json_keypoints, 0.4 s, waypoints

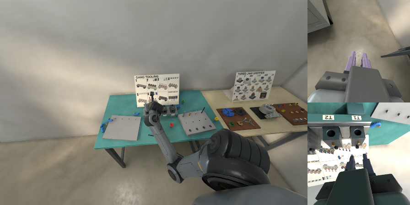R 468 -555 1026, 55 -53 -64, 70 72 1, 26. L 531 293 1060, 60 11 -79, 3 -99 -12, 20. Base. Head -65 46. Camera 194 -73 1631, 29 -63 -72, -91 -42 0
{"right": {"points": [402.2, -490.9, 1103.4, 452.4, -571.1, 1026.1, 484.4, -538.3, 1026.4]}, "left": {"points": [458.4, 279.7, 1154.8, 531.5, 273.2, 1057.8, 530.1, 313.4, 1062.4]}, "base": [0.0, 0.0, 0.000], "head": [-1.132, 0.808]}

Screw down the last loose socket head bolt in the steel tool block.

{"right": {"points": [402.7, -491.8, 1199.1, 452.7, -572.0, 1121.8, 484.7, -539.2, 1122.0]}, "left": {"points": [458.4, 280.3, 1250.8, 531.5, 273.8, 1153.8, 530.1, 313.9, 1158.5]}, "base": [-0.1, 0.1, 0.000]}
